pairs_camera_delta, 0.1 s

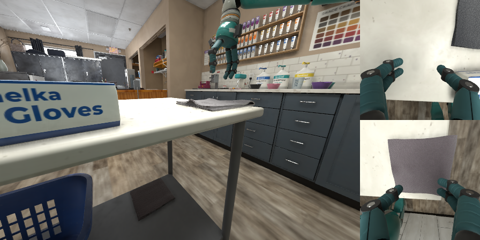R 145 -171 423, -12 98 16, 82 1 58, 71, tips 0 -45 146, 12 44 147, -12 44 147. L -471 -83 62, -17 86 47, 82 -14 56, 70, tips 0 44 146, 12 -42 147, -12 -43 147. Head -34 14. Camera 907, 0 -97 -25

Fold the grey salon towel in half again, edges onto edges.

R: position x=+9 y=+4 z=+9 rotation rx=-1.5 ry=-0.6 rz=+2.2 grip=-5 thumb thumb_x=+0 thumb_y=+4 thumb_z=+0 index index_x=+0 index_y=-3 index_z=+0 middle middle_x=+0 middle_y=-4 middle_z=+0 | L: position x=+0 y=+0 z=+0 grip=-1 thumb thumb_x=+0 thumb_y=+0 thumb_z=+0 index index_x=+0 index_y=+0 index_z=+0 middle middle_x=+0 middle_y=+0 middle_z=+0
